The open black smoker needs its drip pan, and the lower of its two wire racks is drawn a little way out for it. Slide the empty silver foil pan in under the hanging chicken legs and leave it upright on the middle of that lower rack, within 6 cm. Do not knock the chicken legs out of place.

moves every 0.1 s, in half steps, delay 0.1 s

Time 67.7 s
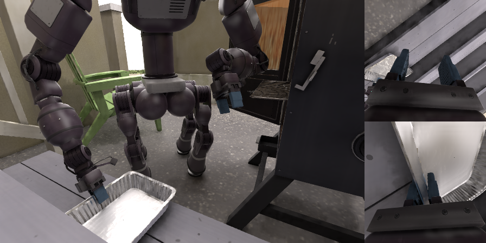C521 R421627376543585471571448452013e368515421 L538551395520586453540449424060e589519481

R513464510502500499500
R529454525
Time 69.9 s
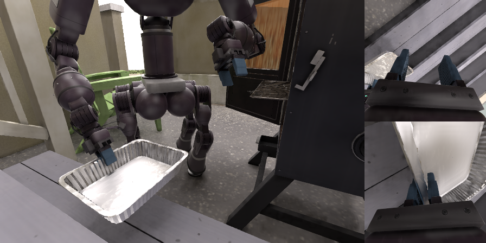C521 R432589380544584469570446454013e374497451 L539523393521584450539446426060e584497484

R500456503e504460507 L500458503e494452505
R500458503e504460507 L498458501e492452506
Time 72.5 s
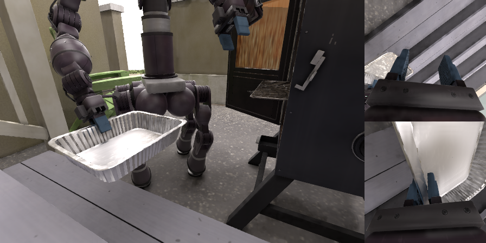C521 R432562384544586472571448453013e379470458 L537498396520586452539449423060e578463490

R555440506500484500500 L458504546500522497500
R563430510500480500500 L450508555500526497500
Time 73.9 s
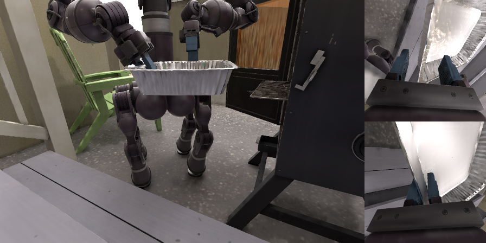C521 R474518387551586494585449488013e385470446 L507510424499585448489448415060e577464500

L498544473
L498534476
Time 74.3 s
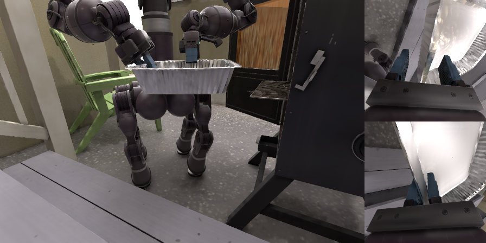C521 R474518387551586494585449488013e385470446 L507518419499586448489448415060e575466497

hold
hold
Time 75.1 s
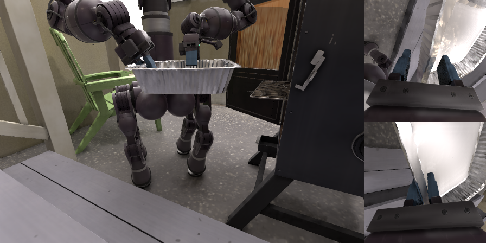C521 R474518387551586494585449488013e385470446 L507519418499586448489448415041e574466497

L500500500500500500460
hold
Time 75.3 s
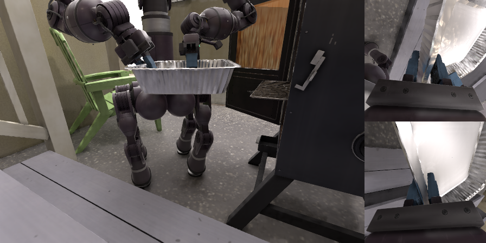C521 R474518387551586494585449488013e385470446 L507519418499585448489448415015e574466497

hold
hold
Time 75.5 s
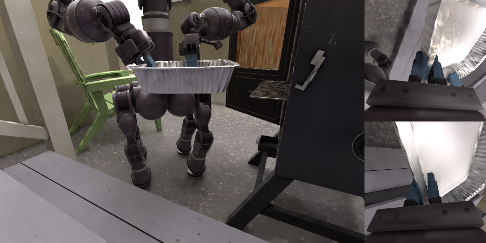C521 R474518387551586493585448488013e385470447 L507519418499586449489449415014e574466497

hold
hold
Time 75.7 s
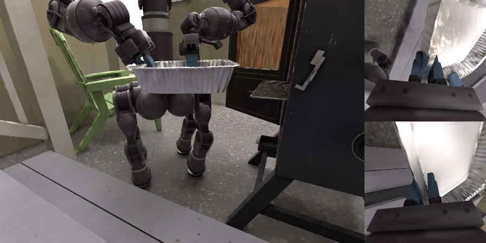C521 R474518387551586493585448488013e385470447 L507519418499586449489449415014e574466497

R500500500502500499537
hold
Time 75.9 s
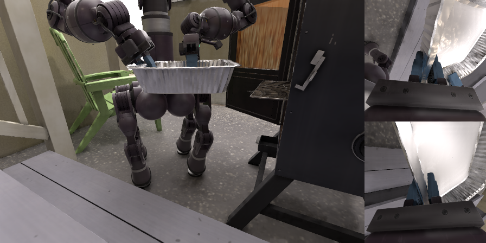C521 R474518387551585493585448488013e385470447 L507519418499586449489449415014e574466497

hold
hold
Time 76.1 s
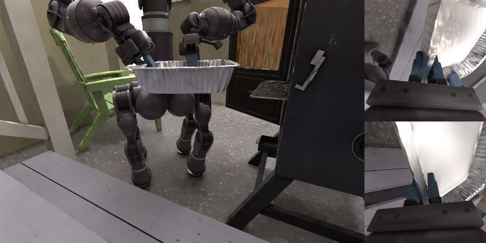C521 R474518387552585493585448488017e385470447 L507519418500586449489449415014e574466497

hold
hold
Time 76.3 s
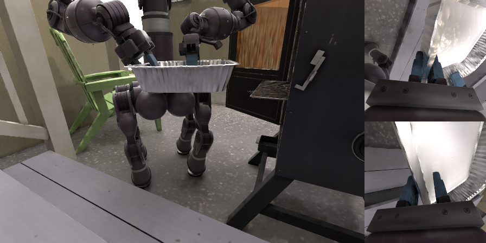C521 R474518387552585494585448488046e385470447 L507519418499586448489449415014e574466497

hold
hold
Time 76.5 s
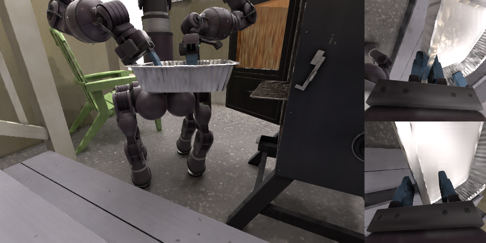C521 R474518387552585494585448488050e385470446 L507519418499586448489449415014e574466497

R494490499
R483472496
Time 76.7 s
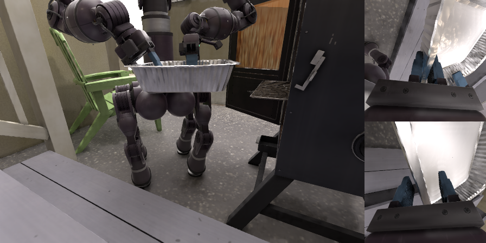C521 R474517387552585494585448488050e385470446 L507519418499586448489449415014e574466497

R466452497
R450440500
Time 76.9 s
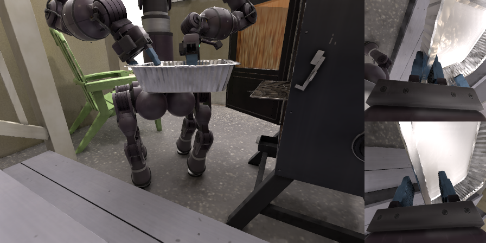C521 R471513387552585494585448488050e382469446 L507519418499586448489449415014e574466497

R439442504 L503498510500496500500
R430456507 L509498532500488500500
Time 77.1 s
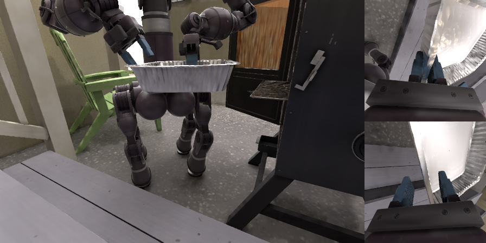C521 R465506387552585494585448488050e376467447 L507519419500586448490449415014e574466497

R434474508 L513500557501478502500
R448486507e454478510 L518500571501468502500
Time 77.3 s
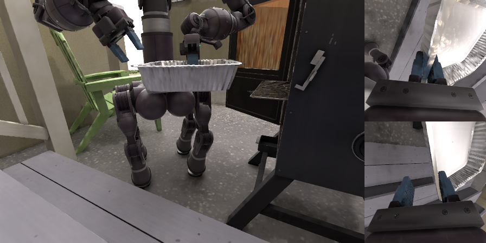C521 R458503388552585494585448488050e370464449 L508519424503586449496449414014e573466503

R469494503 L520500577501464502500
R486500502 L521500579501464502500
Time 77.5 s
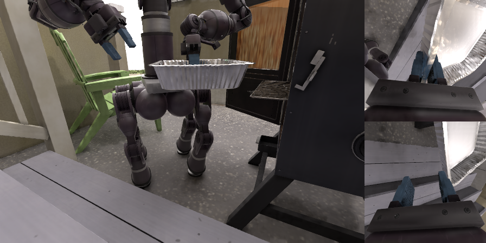C521 R454502389552585494585448488050e366463450 L510519432509586450508450414014e571466512

L524500579503464500500
L524502579504462502500
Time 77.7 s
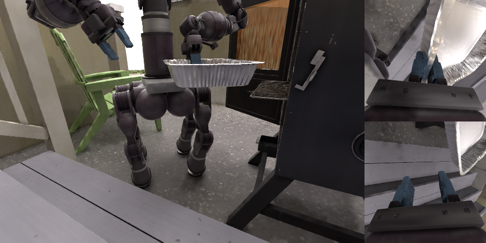C521 R453503389552585494585448488050e366462450 L513519441515587453519451415014e570466521

L524502576504462502500
L526502572503464500500
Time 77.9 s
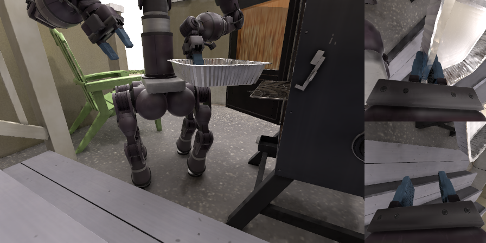C521 R453503389552585494585448488050e366462450 L515519449520588457532452418014e567464530

L528500565501464502500
L534500560501462502500e488480557
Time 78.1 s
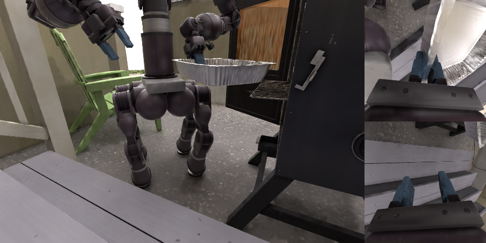C521 R453503389552585494585448488050e366462450 L518519455525588460542453422014e565462537

L541500555503462500500
L548500548503464500500
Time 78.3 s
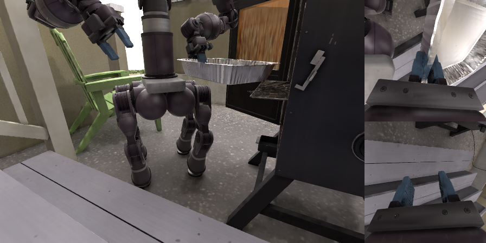C521 R453503389552585494585448488050e366462450 L522519461530589465553454429014e564460542

L551500546504464502500
L552498543503464503500
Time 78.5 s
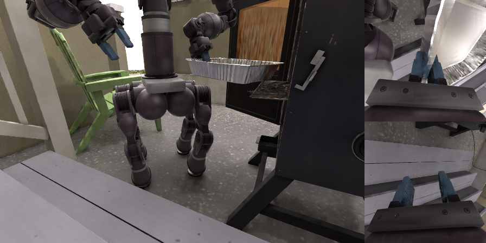C521 R453503389552585494585448488050e366462450 L528519466534589470562455436014e564458547

L549498540501464502500
L549500537503464500500
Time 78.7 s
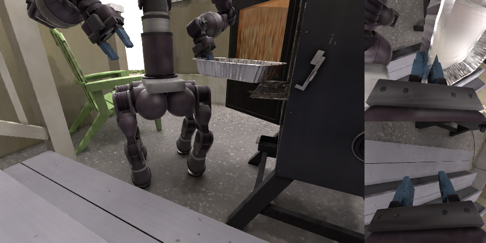C521 R453503389552585494585448488050e366462450 L533519470536590475570456444014e563455552

L544500531503470500500
L535500523502478499500
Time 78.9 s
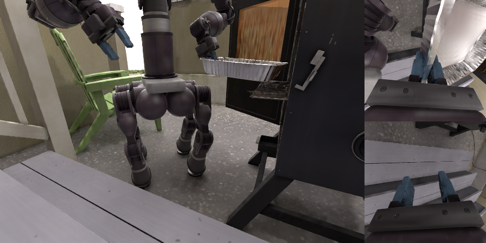C521 R453503389552585494585448488050e366462450 L538519473538590481577457452014e563453555

L522500513500486500500
L508500506
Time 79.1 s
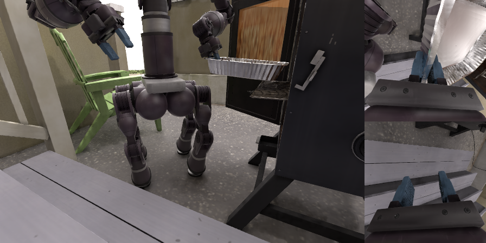C521 R453503389552585494585448488050e366462450 L540519475539590483579457456014e562452556

L501500502
hold
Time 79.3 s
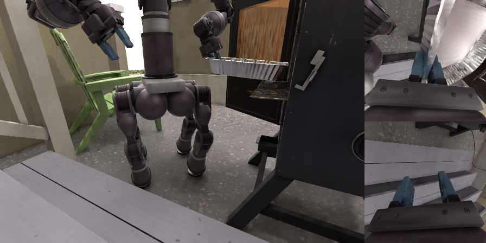C521 R453503389552585494585448488050e366462450 L540519475539590484580458457014e562452557

hold
L521500488502500499500
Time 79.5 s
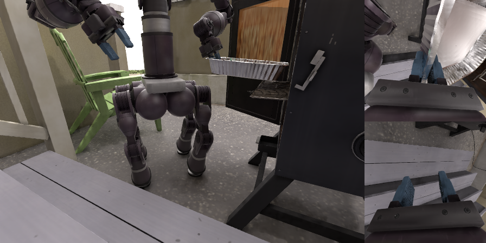C521 R453503389552585494585448488050e366462450 L540519475539590484580458457014e562452557

L546502474
L570504462
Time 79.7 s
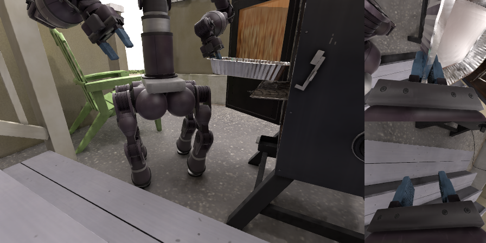C521 R453503389552585494585448488050e366462450 L545519473540590484579457457014e565452555

L582506458
L592510451500498497500e556494461
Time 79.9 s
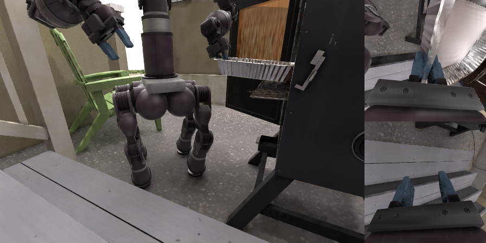C521 R453503389552585494585448488050e366462450 L553520468540590484580458457014e570452552

L597514450499498496500
L590520451498500494500
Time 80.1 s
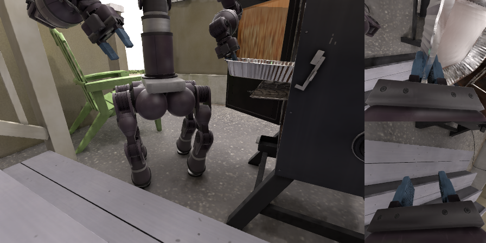C521 R453503389552585494585448488050e366462450 L563521463541590485579457457014e575451547

L581524453496500493500
L578526453496500493500
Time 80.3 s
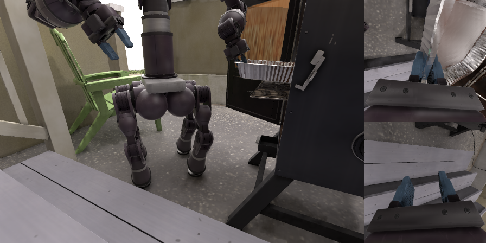C521 R453503389552585494585448488050e366462450 L571524458543589484578454458014e579452543

L579526455496500493500
L575528458496500493500
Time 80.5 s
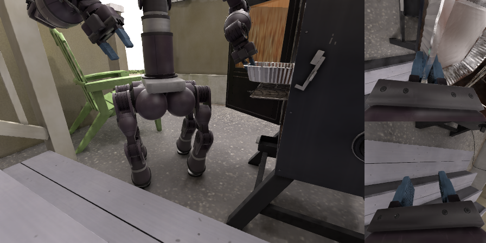C521 R453503389552585494585448488050e366462450 L580527453545588483577452458014e581452539

L561532464496500495500
L542532475497500497500
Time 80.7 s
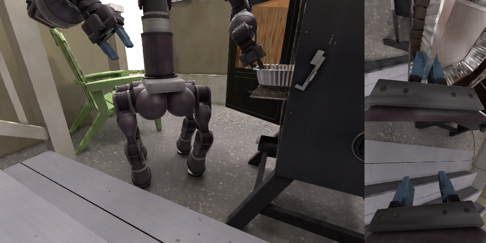C521 R453503389552585494585448488050e366462450 L587530449547587482576450459014e583453535

L524528488
L509516495
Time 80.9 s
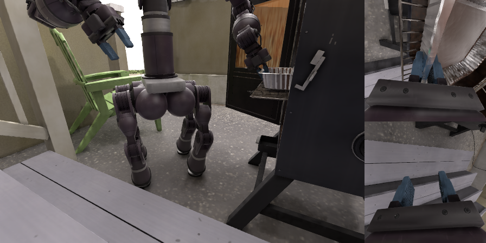C521 R453503389552585494585448488050e366462450 L589533448547586481576450459014e583454533

L502506499
hold
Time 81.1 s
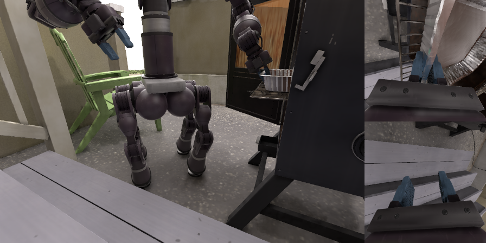C521 R453503389552585494585448488050e366462450 L590534447547586481576450459014e583454532

hold
L500500500500500500539
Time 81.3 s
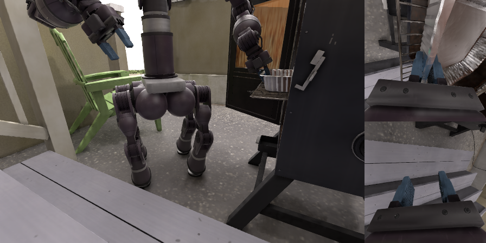C521 R453503389552585494585448488050e366462450 L590534448547586481576450459014e583454532

hold
hold
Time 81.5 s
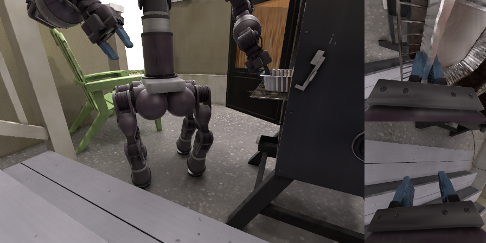C521 R453503389552585494585448488050e366462450 L590534447547586481576450459014e583454532

hold
hold
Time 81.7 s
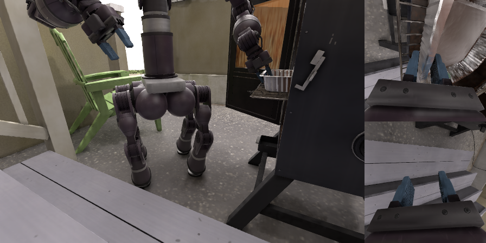C521 R453503389552585494585448488050e366462450 L590534447547586481576450459041e583454532

hold
L498496501
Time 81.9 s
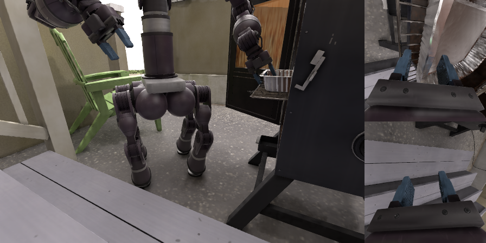C521 R453503389552585494585448488050e366462450 L590534447547586481576450459053e583454532

L490480506
L476458512
